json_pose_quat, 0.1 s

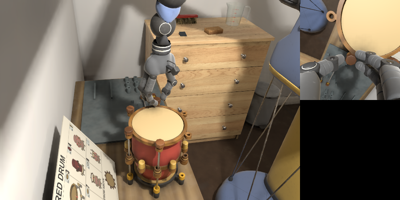R 695 -32 273, 1 0 -100, 93 37 2, 25, tips 0 -25 176, 15 21 177, -15 25 177. Base. Camera 889 672 782, -19 -79 -58, -98 21 3
{"arm": {"position": [0.695, -0.032, 0.273], "rotation": [0.005, 0.563, 0.827, 0.006], "gripper": 0.025, "thumb": [0.000, -0.025, 0.176], "index": [0.015, 0.021, 0.177], "middle": [-0.015, 0.025, 0.177]}, "base": [0.000, 0.000, 0.000]}

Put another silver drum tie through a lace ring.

{"arm": {"position": [0.695, -0.031, 0.277], "gripper": 0.029, "thumb": [0.000, -0.026, 0.176], "index": [0.015, 0.024, 0.177]}}
